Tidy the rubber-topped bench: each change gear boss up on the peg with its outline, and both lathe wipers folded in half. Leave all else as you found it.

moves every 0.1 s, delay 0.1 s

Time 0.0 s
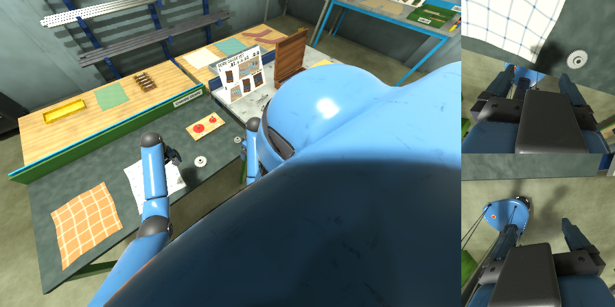C560 R527685359500600500567500574094e529652283 L426680335500600500568500574094e444633258

hold
B502499499
B506495495
B511489490
B516484486
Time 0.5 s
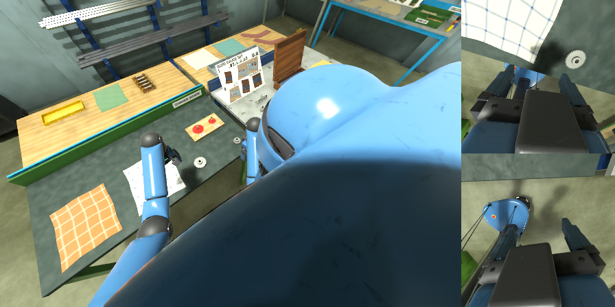C560 R527685360500600501567499574094e529652284 L426679336500600500568500574094e444633259

B522479482
B526475479
L500501503 B529472476
B531470473
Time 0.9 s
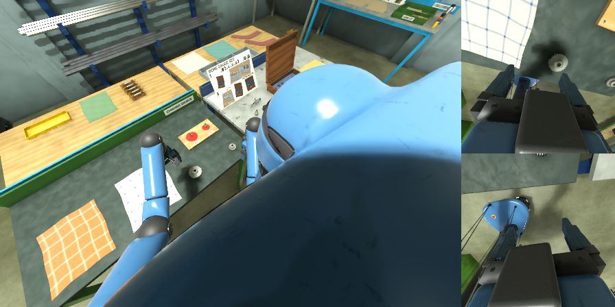C560 R527685359500600501567500574094e528652281 L426680335500600500568500574094e444633255

B533468472
B534467472
B534467471
B533468472
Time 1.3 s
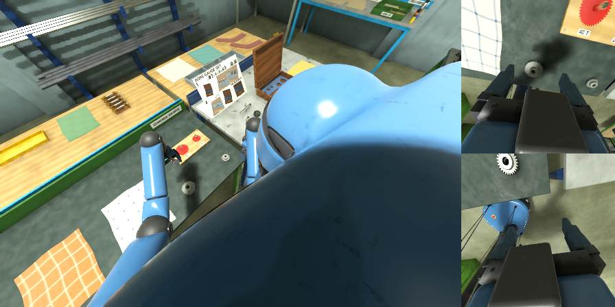C560 R527685359500600500567500574094e528652281 L426680335500600500568500574094e444633255

B531470474
B528473476
B524477479
B519481484
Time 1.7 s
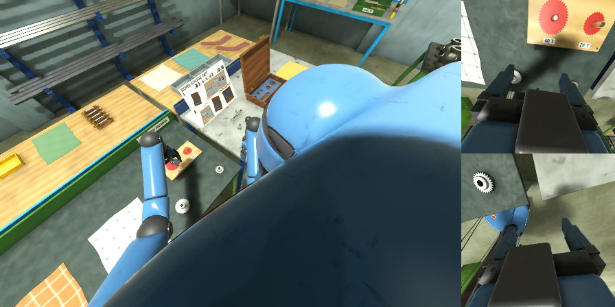C560 R527686358500600500567500574094e529652280 L426680335500600500568500574094e444633255

B515486488
B510491492
hold
hold
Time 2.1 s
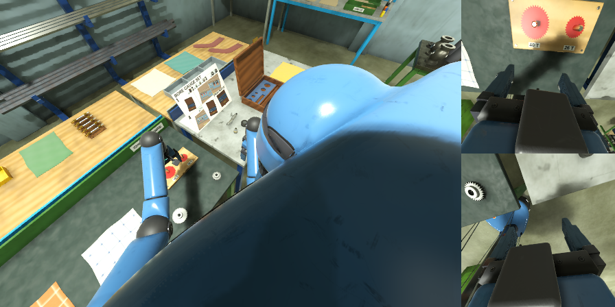C560 R527685359500600500567500574094e528652282 L426680335500600500568500574094e443633257

R500498497
hold
hold
hold
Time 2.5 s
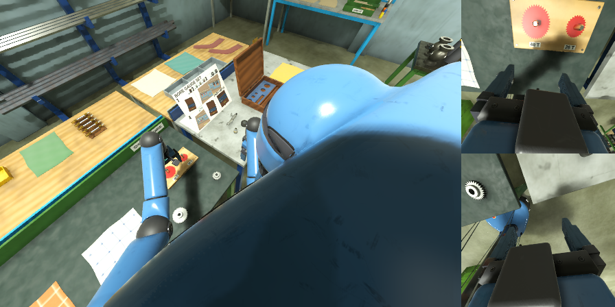C560 R527685359500600501567499574094e529652284 L426680336500600500568500574094e444633259

hold
R500504500e500504500 L500504500e500504500
R500510499e500511500 L500510499e500511500
R500517499e500518500 L500518499e500518500
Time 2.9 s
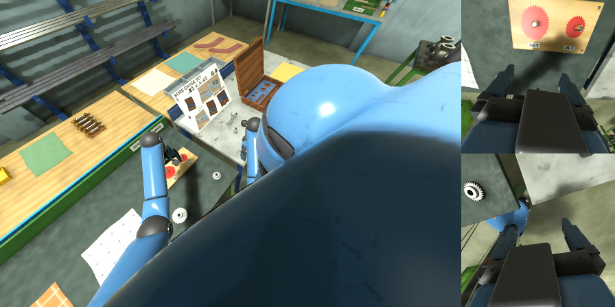C560 R527686359500600500567500574094e529651283 L426680335500600500568500574094e443632258

R500523499e500521499 L500523499e500521500
R500526500e500521498 L500526500e500522499
R500524501e500520499 L500524501e500521500
R500521501e500520500 L500520501e500520500
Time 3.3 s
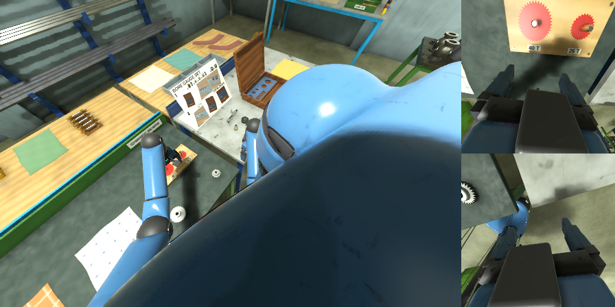C560 R527687359500600500567500574094e529651283 L426682335500600500568500574094e444632258

R500518500e500520500 L500517500e500520500
R500518499e500520500 L500518499e500520500
R500516499e500520501 L500517499e500520500
R500510500e500517502 L500510500e500516501
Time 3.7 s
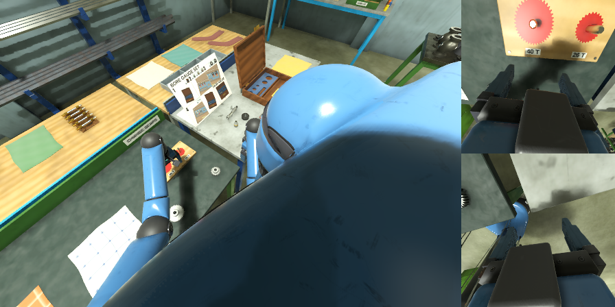C560 R527687359500600500567500574094e529651283 L426681335500600500568500574094e444632258

hold
hold
hold
hold
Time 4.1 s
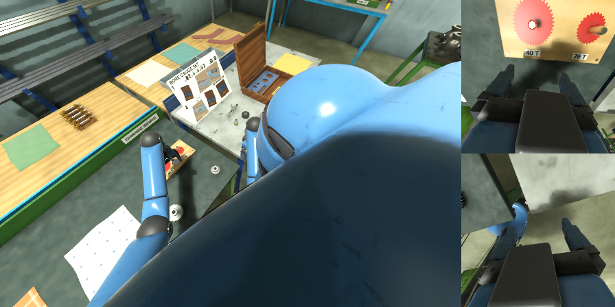C560 R527685359500600500567500574094e529652283 L426679335500600500568500574094e444633258

L500501499
R498500499500500500466 L500502497500500500466
R493501497 L501502493
R488501495 L502503487
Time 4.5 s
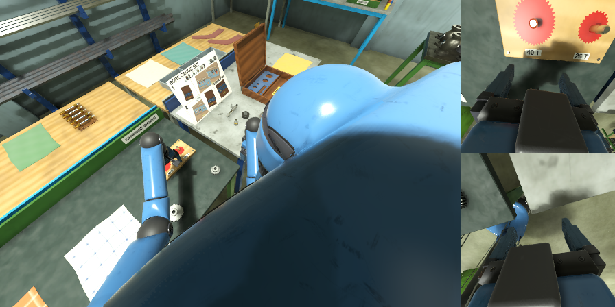C560 R526685359500600500567500574094e529652283 L426680334500600500568500574094e444633258

R483501493 L503504482
R479502490 L504504477
R476501489 L505504474
R473500488 L505504471
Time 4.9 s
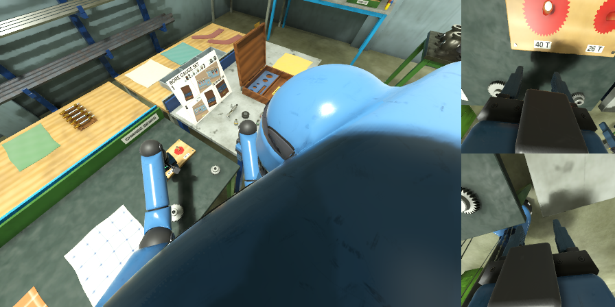C560 R518686355501600500567499574060e529652280 L428682326500600500568500574060e445638251

R471501487 L505504468
R470502486 L505505465
R469502485 L505505463
R468502486 L505506463
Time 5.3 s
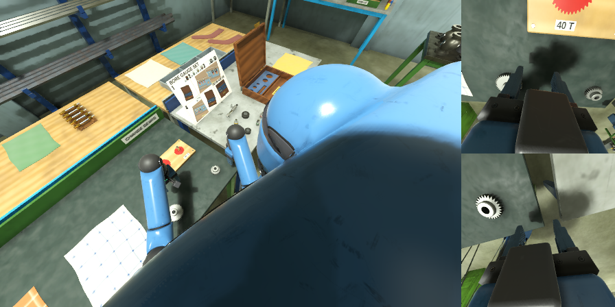C560 R505687349501600501567499574060e530652278 L430684311500600500568500574060e448645238

R468502487 L504506464
R469502488 L504506466
R472501488 L504505468
R475500489 L504505470
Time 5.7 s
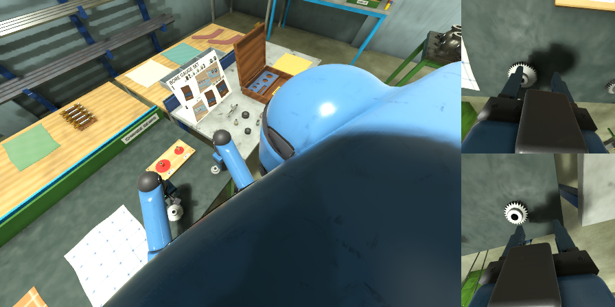C560 R491688343501600501567499574060e532652278 L432686295500600500568500574060e451650223

R478501490 L504505474
R482502492 L503505479
R486501495 L502503485
R490500497 L501502490
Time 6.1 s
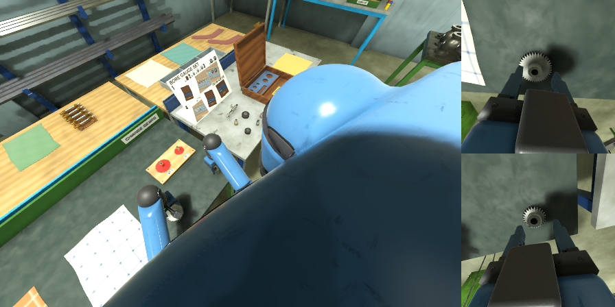C560 R482688339501600501567499574060e531652280 L433688285500600500568500574060e454652212

hold
hold
hold
hold
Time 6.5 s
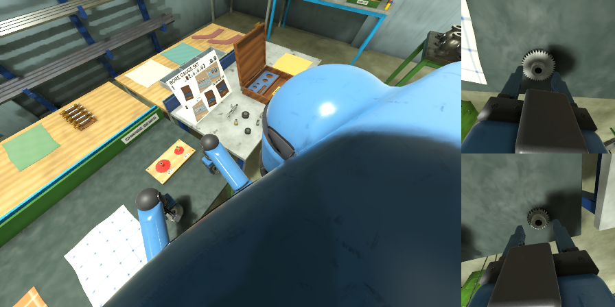C560 R480688339500600500567499574060e531652281 L434689283500600500568500574060e454652209

R500502500 L501502500
R500505500 L501505499
R500509499499499500500 L500508499
R500511499 L499510500
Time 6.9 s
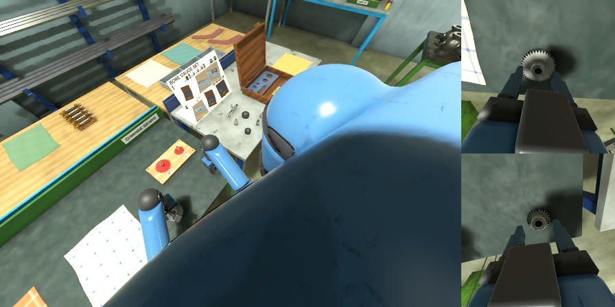C560 R480690339500600500567500574060e531652281 L434690283500600500568500574060e455652209

R500511500 L499511500500499500500
R500510501 L500511499
R500508501 L500509499
R501506501 L500507500
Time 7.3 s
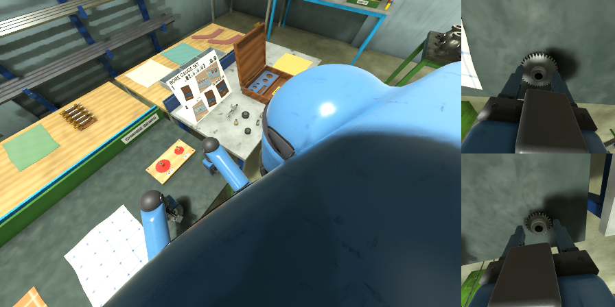C560 R480695339500600499567500574060e531652280 L434695283500600500567500574060e455652207

hold
R500501500
R500500500500500500460 L500500500500500500460
R500500500500500500460 L500500500500500500460
R500500500500500500460 L500500500500500500460
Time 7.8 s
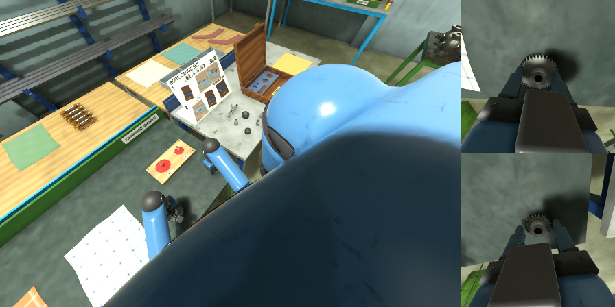C560 R480696339500600500567500574060e531652280 L434697283500600500567500574060e455652207

hold
R500499500500500500460 L500499500500500500460
R500499500500500500460 L500499500500500500460
L500499499500500500490
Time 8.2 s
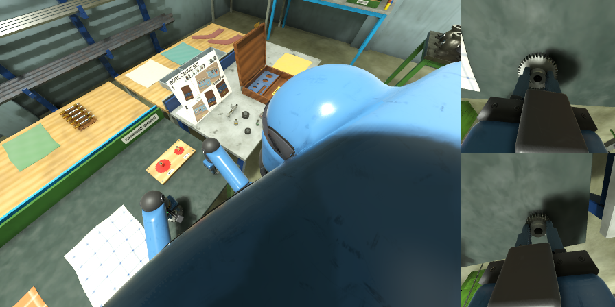C560 R480696339500600499567500574033e531652280 L434696283500600500567500574034e455652207

L500499499500500500490
L500499499500500500490
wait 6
R500499499
hold
R500498499
hold
hold
R500497499 L500494500
R500494499 L500489500
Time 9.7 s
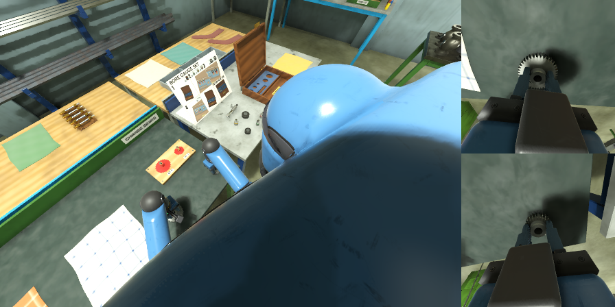C560 R480696339500600499567500574033e532652280 L434696283500600500567500574034e455652207

R499492500 L500484503
R498490501 L500481505
R499488501 L498481507
R499488502 L496485510
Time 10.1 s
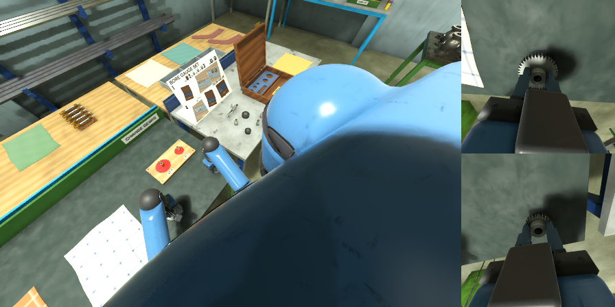C560 R480693339500600499567500574033e531652281 L434691284500600500567500574034e455652209

R497490503 L494488516
R495491504 L492488523
R492491507 L489488529
R489492509 L487488533
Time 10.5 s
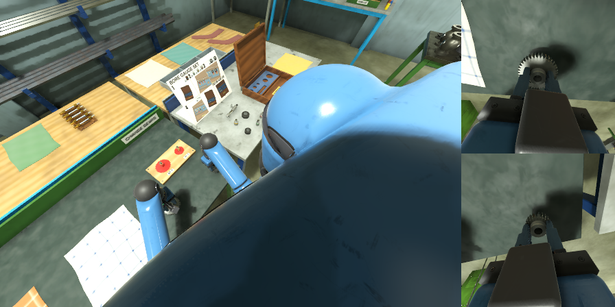C560 R478689341500600500567500574033e529652283 L431686291500600500567500574034e452651218

R486493510500501500500 L486490535
R484493511 L485492535
R484493512 L485491534
R484493512501500501500 L485489533
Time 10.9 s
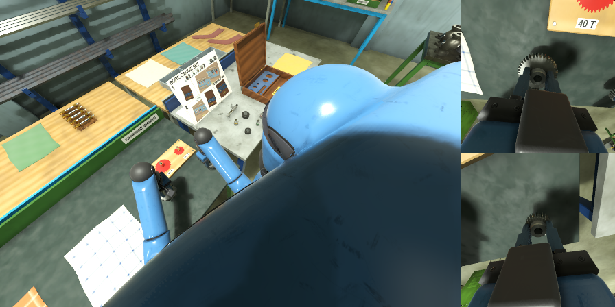C560 R472686345500600499568500574033e523652289 L424683306500600499567500574034e447647233

R485494511 L486489532
R486495509 L487491531
R487495508 L488492530
R488495507 L488493528
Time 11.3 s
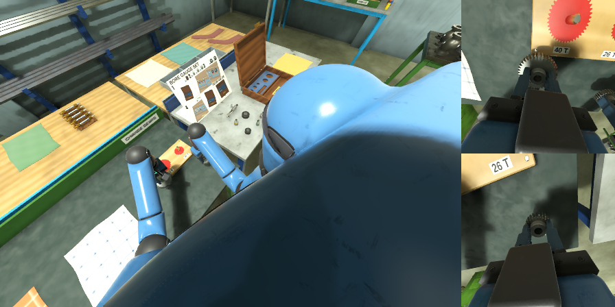C560 R465684350500600500567500574033e518651295 L418680321500600499567500574034e442640247

R488496506 L488494528
R488496506 L490495527501501501500
R489495506 L491496523
R490495506 L491497519
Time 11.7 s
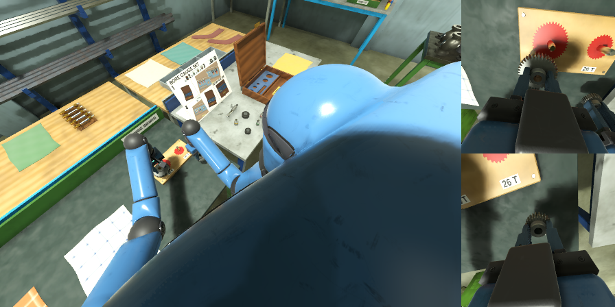C560 R460683353500600500568500574033e513649299 L413679334500600500567500574034e438631258

R492497504 L492497517
R493498503 L493496515
R495498502 L495495512
R496499502 L497496509
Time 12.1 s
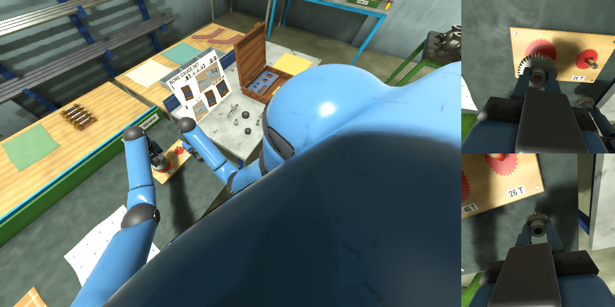C560 R456682356500600500567500574033e510648302 L409679342500600500568500574034e435624266

L499496505500500500500
L500496501
hold
hold
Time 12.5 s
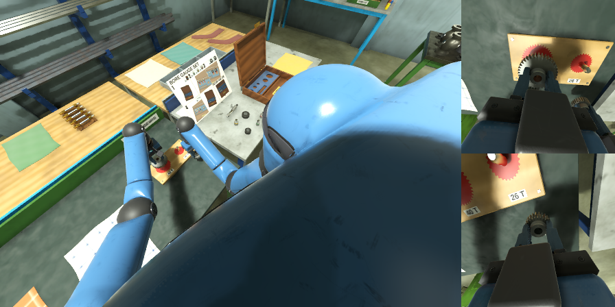C560 R454682357500600500568500574033e509648303 L408678345500600500568500574034e434620269

hold
hold
R501498499
L501497499
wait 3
L500498499
L499499499
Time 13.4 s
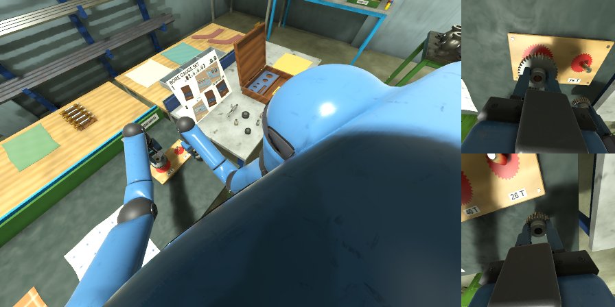C560 R455682357500600500568500574033e509648303 L408678344500600500568500574034e434621269

L499500499500500499500
L499500499
L499500499
L500501499
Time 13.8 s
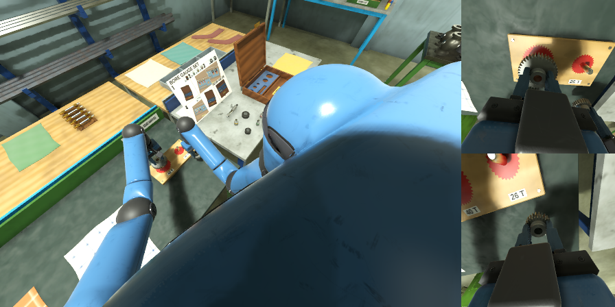C560 R455682356500600500568500574033e509648303 L407680344501600500568500574034e433620269

L501502499
L501502500
L501502500
L501502500
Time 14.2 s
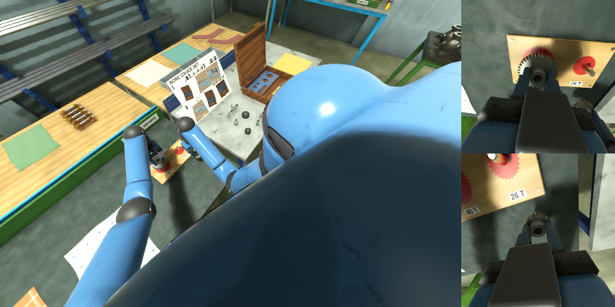C560 R455682357500600500568500574033e509648303 L407682344501600500568500574034e433620269

L501502500
L501502500
L501502500
L501501499
